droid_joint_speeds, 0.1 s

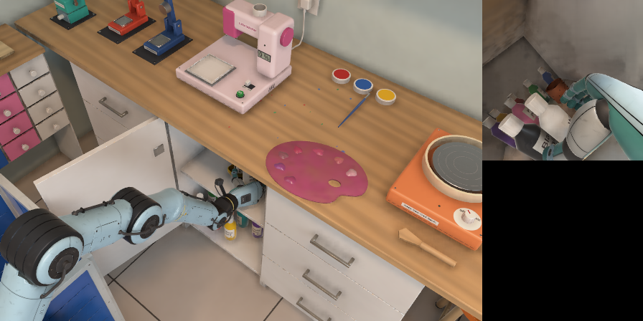R joints -94 44 72 31 5 -42 76, 164 897 82, -59 75 -30, 78 62 0, 87, tips 18 3 148, 25 108 150, 4 108 150, -15 109 145, -32 107 129. Camera 802 67 1365, -41 50 -76, 77 63 0

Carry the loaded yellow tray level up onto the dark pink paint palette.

[0.10, 0.00, -0.09, 0.02, -0.61, 0.22, -0.06, 0.16, 0.000, 0.000, 0.000, 0.000, 0.000, 0.000, 0.000, 0.000, 0.000, 0.000, 0.000, 0.000, 0.000, 0.000, 0.000]
